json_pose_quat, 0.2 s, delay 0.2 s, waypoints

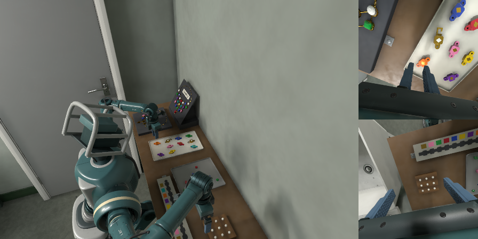R 353 -326 237, 0 0 -100, 0 100 0, 110. L 322 369 66, 1 0 -100, 27 -96 0, 22. Base. Camera 157 -792 1124, 21 75 -63, 95 -31 -5
{"right": {"position": [0.353, -0.326, 0.237], "rotation": [0.000, 0.000, -1.000, 0.000], "gripper": 0.110}, "left": {"position": [0.322, 0.369, 0.066], "rotation": [0.001, 0.991, 0.136, 0.003], "gripper": 0.022}, "base": [0.000, 0.000, 0.000]}

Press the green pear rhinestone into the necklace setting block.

{"left": {"position": [0.332, 0.272, 0.066], "rotation": [0.001, 0.981, 0.195, 0.001]}}
